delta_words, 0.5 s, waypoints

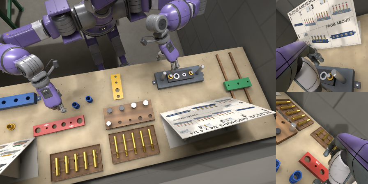R -322 768 193, 0 100 0, 41 0 -91, 39, tips 15 9 116, 15 84 116, 6 43 74, -10 40 66. L 170 742 393, 0 100 0, -77 0 64, 73, tips 15 -4 125, 23 -92 126, 6 -91 126, -10 -40 65. Base. Camera 920, 4 95 31, 100 -4 0

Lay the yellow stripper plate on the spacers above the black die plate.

R right 0 tipaway 0 close 1t500500500i500500500m500501501r500500499 L left 147 down 47 near 34 ccw 29 open 4t500504499i500499500m500497500r500500501
